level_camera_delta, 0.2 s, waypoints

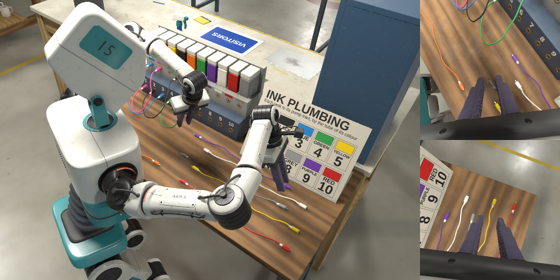R 261 879 740, 33 93 -16, -44 0 -90, 29. L -70 887 1040, -18 93 33, 89 1 46, 26. Base. Camera 1071, 2 69 73, 100 -3 0

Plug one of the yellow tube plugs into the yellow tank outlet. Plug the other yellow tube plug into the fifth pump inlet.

R520520490499508500495 L510520480500485499503 B500500500
